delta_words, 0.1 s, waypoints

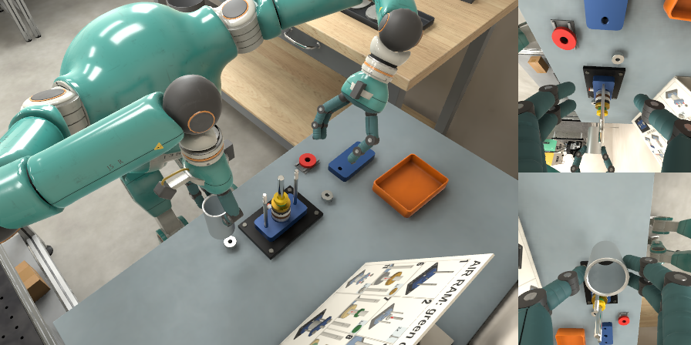R -95 582 377, 0 100 0, -66 0 75, 39, tips 0 -28 145, 12 28 147, -12 29 146. L 128 622 548, -43 82 -38, 66 0 -75, 68, tips 0 43 145, 12 -42 146, -12 -42 146. Base. Camera 749, -3 79 61, 100 4 0

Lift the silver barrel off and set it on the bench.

R left 42 down 51 near 26 tipaway 0 close 15t500517495i500486497m500486497 L down 1 tipaway 0 open 1t500500500i500500500m500500500 B500500500
